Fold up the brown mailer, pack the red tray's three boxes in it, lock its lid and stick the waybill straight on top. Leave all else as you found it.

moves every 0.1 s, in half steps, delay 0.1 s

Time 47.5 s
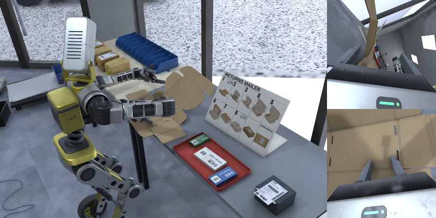C535 R457790636555576535554500416050e486730579 L476763713575485436457415470110e377762706

L537500472496498505500
L537496470
L538494469
L537498466e517500493
L534500463
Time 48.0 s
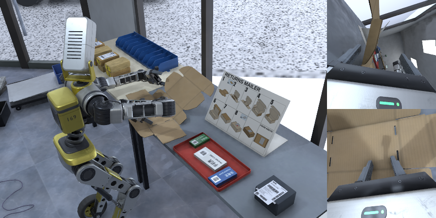C535 R457790636555575535554500416050e486730579 L486762704577486437460413471110e381763703

L530502462
L530504460
L527504463
L518504477
hold
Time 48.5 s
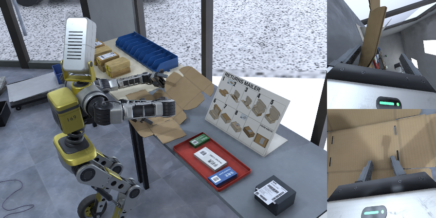C535 R457790636555575535554500416050e486730579 L493762694577486437460413471110e385765700

L502502501
hold
L497500501503500499500
L480492496508504490500
L466482488513510481500
L465482486516512478500
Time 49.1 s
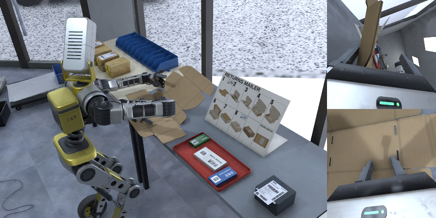C535 R457790636555575535554500416050e486730579 L491761693575484435455416469110e384765700

L468484489516512478500
L470486490518512479500
L472488490518512477500
L470490488518512477500e497490508
L470492488520512479500
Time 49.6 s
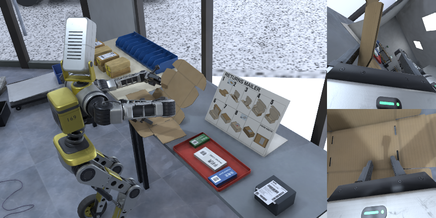C535 R457790636555576535554500416050e486730579 L481756689562481424433436462110e382765701

L468492487520512479500
L470494488520512479500
L470496490520514479500
L470496490520514479500
L470498490522514480500
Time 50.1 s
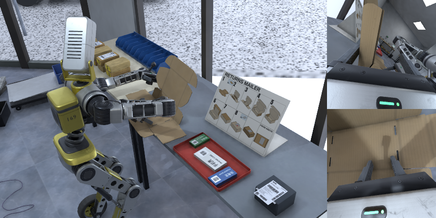C535 R457790636555576535554500416050e486730579 L473755686550485415420456460110e380764703

L470500490522514480500
L470504490521514482500
L470506490521512482500
L470506490523512482500
L470508490523512482500
